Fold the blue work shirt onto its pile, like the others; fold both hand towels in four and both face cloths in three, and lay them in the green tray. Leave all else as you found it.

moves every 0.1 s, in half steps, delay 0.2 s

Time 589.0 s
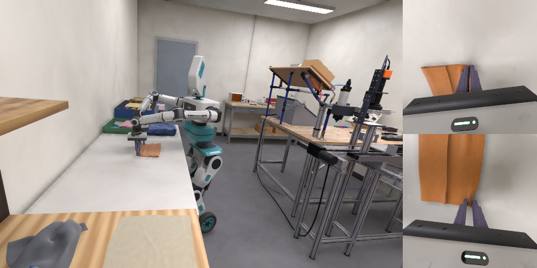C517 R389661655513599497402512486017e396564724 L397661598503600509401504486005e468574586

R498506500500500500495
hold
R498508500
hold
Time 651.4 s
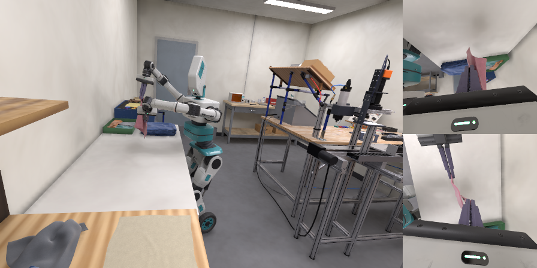C517 R386563650483596478402486513003e414526732 L404600625478567571403494476003e493559563

R499502494493532493500 L507490481488494498500
R499504496493534493500 L507492481490494501500
R499504496493534493500 L507492481490494501500
R499504496493532493500 L507490481490494501500
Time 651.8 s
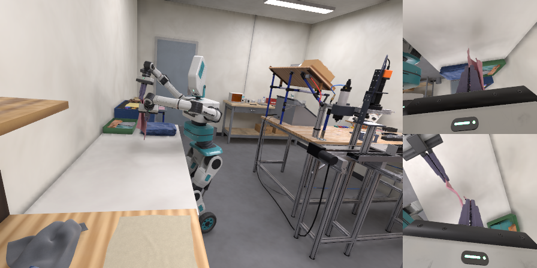C517 R386564649483596477408492538003e415526732 L406598620475573564404492472003e497554562

R499504496493532493500 L507490483490494501500
R501504496495530495500 L505492482490494499500
R501502496496520497500 L503496490
hold
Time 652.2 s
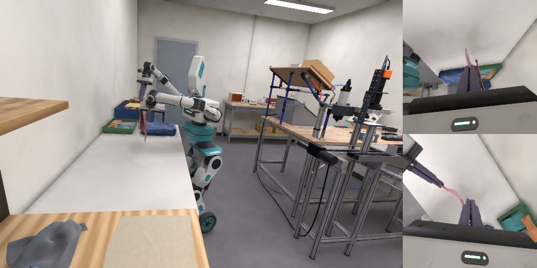C517 R386565648482596477420499560003e415525732 L407596616473578557406490469003e499550562

L500500500
hold
hold
hold
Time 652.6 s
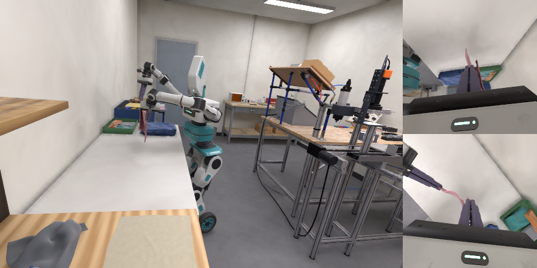C517 R385565648481595477422500562003e415525732 L407596616473578556406490468003e500550562

R500504500497514495500 L501496492496496501500
R498506498493528493500 L504492484490494501500
R499506496493534493500e506492501 L507490483488494500500
R499506494493534493500 L505492482490494501500
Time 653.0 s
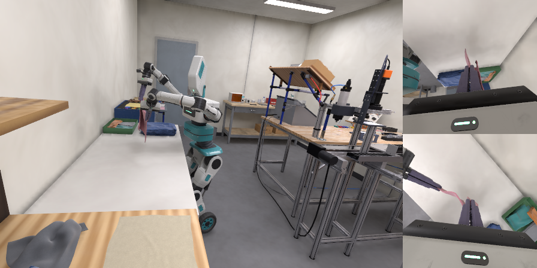C517 R385566647482595476429504570003e415525732 L408595614471580553406488467003e501548562

R499506494493532493500 L505492482490494501500
R499508496493532493500 L505492482490494501500
R499508496493534493500 L504490484490494499500
R499508496493534493500 L504490484490494499500
